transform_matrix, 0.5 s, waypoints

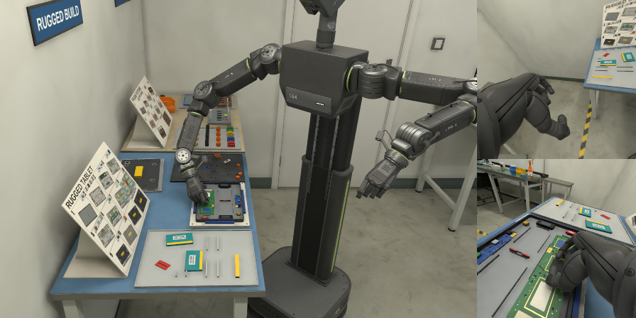R 424 -221 17, -36 35 -86, 70 71 -1, 9, tips 14 24 91, 15 53 92, 6 37 53, -9 36 47, -19 35 43. L 400 374 307, 0 -31 -95, -100 0 0, 30, tips 13 -10 91, 13 -69 92, 5 -37 62, -8 -33 56, -18 -32 49. Base. Camera 1325 710 875, -67 -58 -46, -67 75 3
right matrix: -0.614 0.700 -0.364 0.424 0.606 0.714 0.350 -0.221 0.505 -0.006 -0.863 0.017; gripper: 0.009; thumb: 0.014 0.024 0.091; index: 0.015 0.053 0.092; middle: 0.006 0.037 0.053; ring: -0.009 0.036 0.047; little: -0.019 0.035 0.043
left matrix: 0.000 -1.000 0.001 0.400 -0.951 0.000 -0.309 0.374 0.309 -0.001 -0.951 0.307; gripper: 0.030; thumb: 0.013 -0.010 0.091; index: 0.013 -0.069 0.092; middle: 0.005 -0.037 0.062; ring: -0.008 -0.033 0.056; little: -0.018 -0.032 0.049
base: 0.000 0.000 0.000

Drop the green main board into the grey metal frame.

right matrix: -0.607 0.701 -0.375 0.426 0.599 0.714 0.363 -0.217 0.522 -0.004 -0.853 0.016; gripper: 0.000; thumb: 0.015 0.032 0.087; index: 0.017 0.043 0.087; ring: -0.008 0.036 0.047; little: -0.018 0.035 0.044
left thumb: 0.014 -0.010 0.091
